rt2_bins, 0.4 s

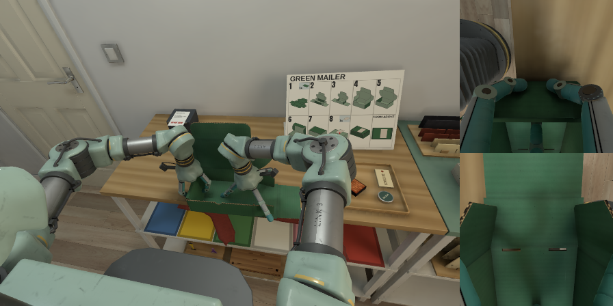R 524 -108 815, 0 -25 -97, -88 46 -11, 142, tips 0 -109 127, 105 61 118, -105 61 117. L 519 117 832, 0 0 -100, 85 53 0, 38, tips 0 26 145, 22 -12 145, -27 -15 145. Base. Camera 38 -189 1506, 69 22 -69, 20 -97 -11

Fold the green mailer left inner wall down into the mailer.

0 128 128 128 128 128 128 1 128 128 128 128 128 128 128 128 128 128 127 128 128 128 128 226 128 122 126 121 131 126 134 132 126 128 128 128
